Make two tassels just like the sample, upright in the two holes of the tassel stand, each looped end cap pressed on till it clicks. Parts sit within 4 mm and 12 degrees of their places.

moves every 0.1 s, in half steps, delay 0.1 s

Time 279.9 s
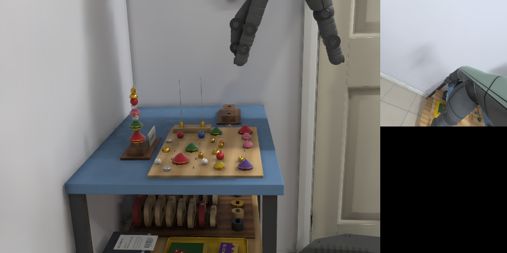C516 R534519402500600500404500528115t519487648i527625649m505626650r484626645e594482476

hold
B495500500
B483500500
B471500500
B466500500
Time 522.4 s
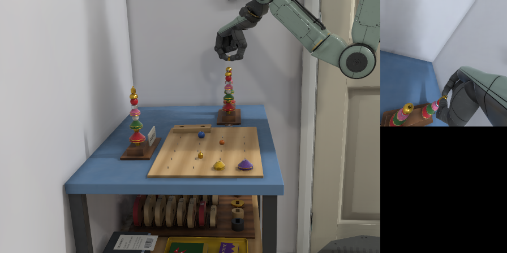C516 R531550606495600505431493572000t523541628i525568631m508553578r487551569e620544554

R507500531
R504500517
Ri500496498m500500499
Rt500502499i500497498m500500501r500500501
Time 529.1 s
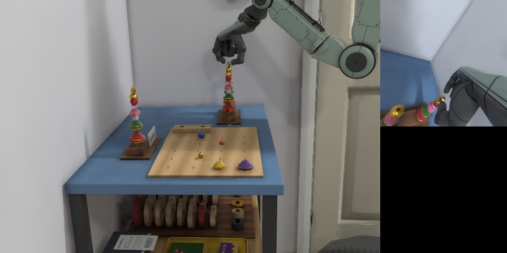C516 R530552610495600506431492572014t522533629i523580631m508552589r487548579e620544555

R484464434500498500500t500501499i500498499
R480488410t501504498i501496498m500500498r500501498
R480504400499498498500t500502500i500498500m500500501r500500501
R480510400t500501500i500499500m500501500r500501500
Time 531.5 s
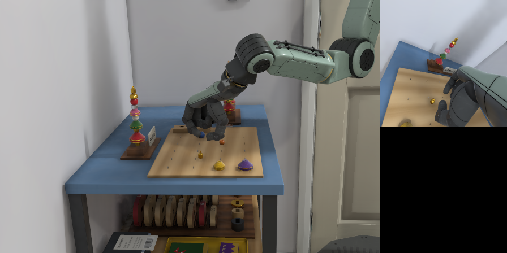C516 R504585498495600506426492566009t522536629i524577630m508552589r487549579e604539526

R500520500
R500506500500498500500
hold
hold
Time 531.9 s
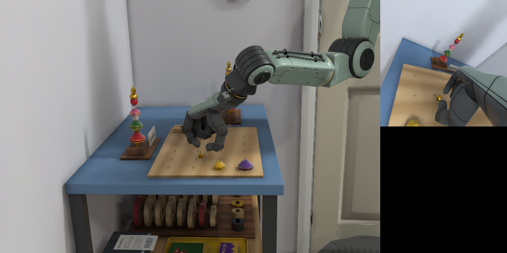C516 R504590498494600505425492566009t522536629i524577630m508552589r487549579e604538525

R495506503
R488514505
R489518503
R493516502
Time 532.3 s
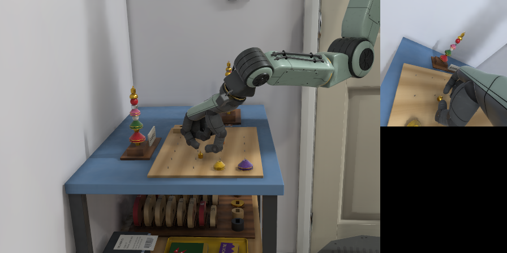C516 R503591498495600505425492566009t522536629i524577630m508552589r487549579e603538525

R496514501
R498514500
R500512500
R500512500
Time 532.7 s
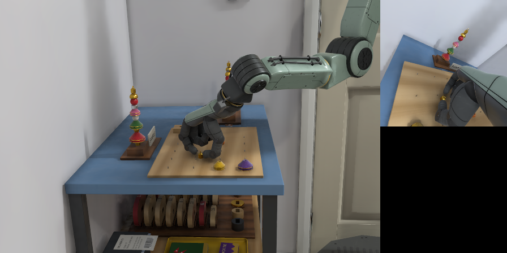C516 R502595498495600505425493566009t522536629i524577630m508552589r487549579e603538525

hold
hold
Ri500499500
Rt500504500i500495500
hold
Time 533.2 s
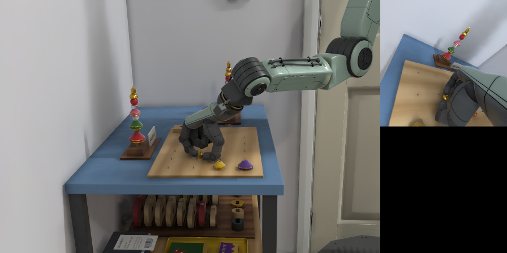C516 R502596498494600505425492566009t522537628i524577630m508552589r487549579e603538525

Ri501495500
Ri501495500
R500502502t500501501i501495500
Rt500497501i499500500
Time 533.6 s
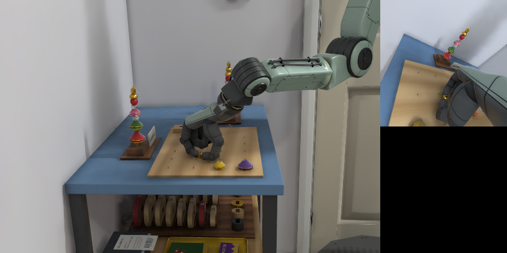C516 R502596498495600505425493566002t522541628i524571630m508552589r487549579e603538525

Rt500500499i500499499m500500499
Rt500502499i500498498m500500496r500500496
R502496500
R502488500t500503500i500496499m500500496
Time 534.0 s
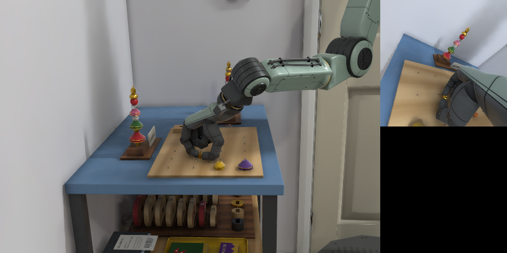C516 R502596498495600505425493566002t522540627i524569630m508552588r487549578e603538525

R500474500i500497500m500500496r500500497
R500464502t500501500i500498500m500500496r500500497
R500462502r500501497
R500466500
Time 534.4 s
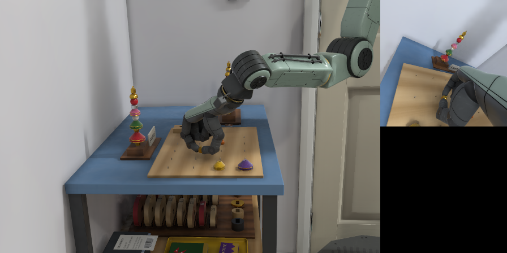C516 R502591498494600505425492566001t522540628i524568631m508552582r487549574e603538525

R498480500r500501500
R500494500
hold
hold
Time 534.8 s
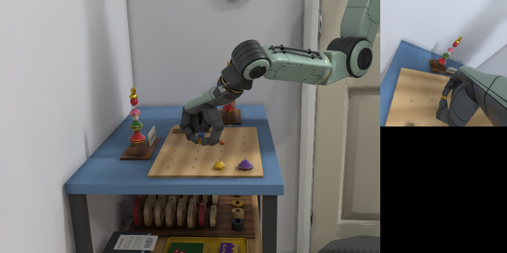C516 R502587499495600505425492566001t522540628i524568631m508552581r487550573e603538525

R503494513
R509486531
R517476554
R525470572
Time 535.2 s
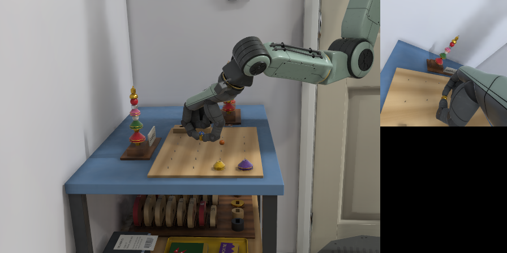C516 R503584503495600505425492566001t522540628i524568631m508552581r487550573e604539527

R528464584
R529462588t501503499m500500501
R529460590t501504499i501497499m500501500
R526460591m500501499r500500499
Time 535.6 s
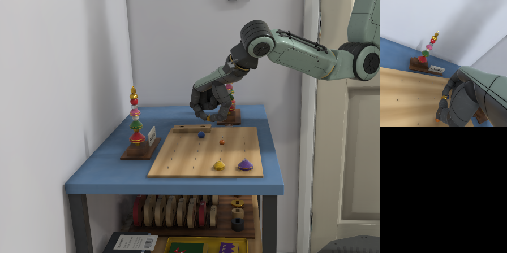C516 R509576522494600505425493566001t522540628i524568631m508552582r487550573e613543536

R524462591t500504499m500501498r500500498
R526462591t500504498i500495498m500500497r500501497
R529462590
R531460590t501504498m500500498r500501498
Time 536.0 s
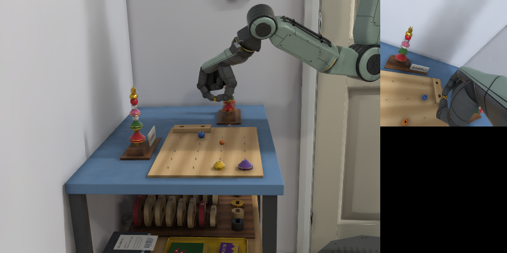C516 R515567542494600504425493566000t522541628i524568631m508553579r487551570e620545542

R529460588
R529462588
R527464587
R525466589
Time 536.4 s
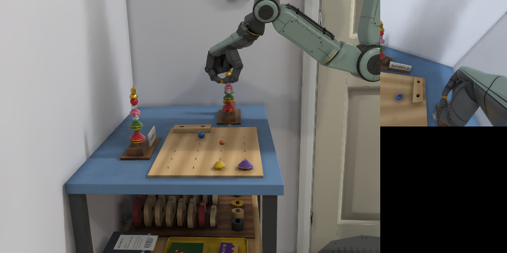C516 R522559562494600505425493566000t522541628i524568631m508553578r487551569e625545546

R524468585
R524470576
R519476563
R515486547
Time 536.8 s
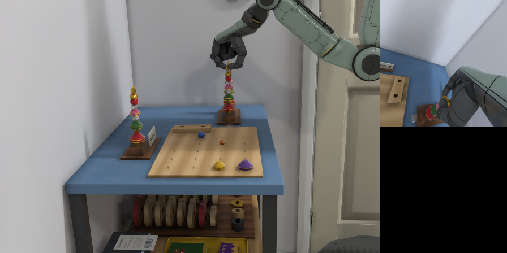C516 R526553578494600505425493566000t523541628i524568631m508553578r487551569e625545548

R511494536
R508498527
R505500514
Rt500504499i500497498
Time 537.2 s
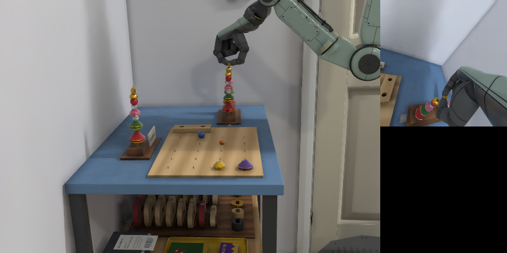C516 R529551587494600505425493566000t523541628i524568631m508553578r487551569e625545549

Rt500502499i500498499m500500501r500500501
R500500500m500500502r500499502
Rm500500503r500499503
R496502499
